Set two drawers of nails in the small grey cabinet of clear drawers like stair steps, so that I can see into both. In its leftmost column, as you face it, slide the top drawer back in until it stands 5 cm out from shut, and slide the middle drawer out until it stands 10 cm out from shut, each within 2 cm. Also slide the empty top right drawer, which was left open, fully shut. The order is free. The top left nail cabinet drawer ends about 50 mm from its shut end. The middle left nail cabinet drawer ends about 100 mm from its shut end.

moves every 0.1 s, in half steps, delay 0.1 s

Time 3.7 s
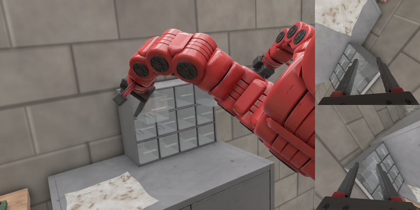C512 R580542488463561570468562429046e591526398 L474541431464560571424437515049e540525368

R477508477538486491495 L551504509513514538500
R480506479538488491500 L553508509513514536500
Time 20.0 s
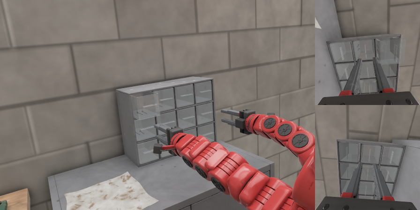C512 R559570489454501589500600499027e598585381 L492571461455501589499400500029e551581359

hold
hold
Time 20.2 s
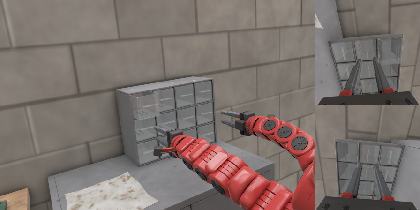C512 R559571489454501589500600499027e597587381 L492572461455500589499400500029e551583359

hold
L498498504
L495498509
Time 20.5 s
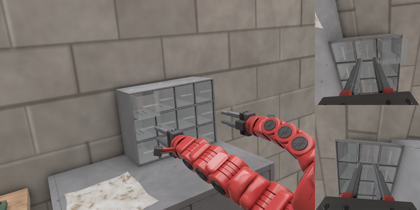C512 R559571489454501589500600499027e597587381 L492573461455500589499400500029e551583359

L489496519
L487496524
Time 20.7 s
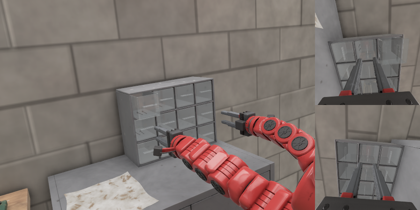C512 R559571489454501589500600499027e597587381 L492573461454500589499400500029e550583359

L486496528
L484496530
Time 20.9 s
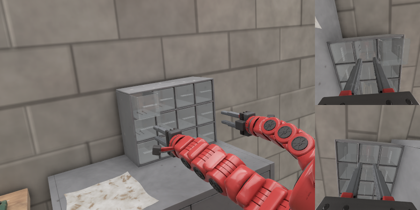C512 R559571489454501589500600499027e597587381 L491573462454500589500400500029e549582361

L482496532
L479500536
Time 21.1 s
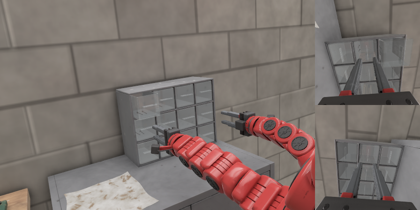C512 R559571489454501589500600499027e597587381 L490572466454500589500400500029e547581363

L481500538
Re499500504 L481496538e458470527
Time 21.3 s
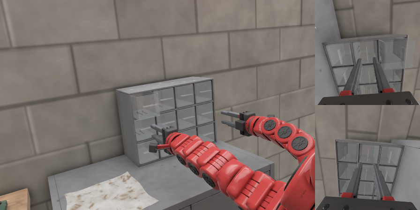C512 R559571489454501589500600499027e597587381 L488573468454500589499400500029e545579365

L485500538
L485500538
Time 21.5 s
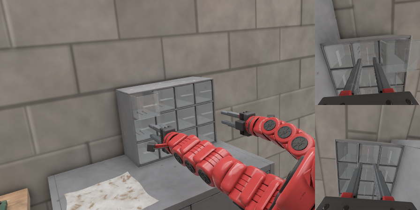C512 R559572489454501589500600499027e597587381 L486573471454500589499400500029e543576367

L485498538
R500498498 L481492534
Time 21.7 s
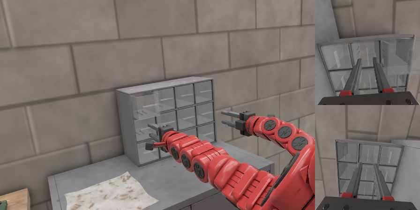C512 R559571489454501589500600499027e597587381 L486573474455501589499400501029e539576369

L483486526
L486486518
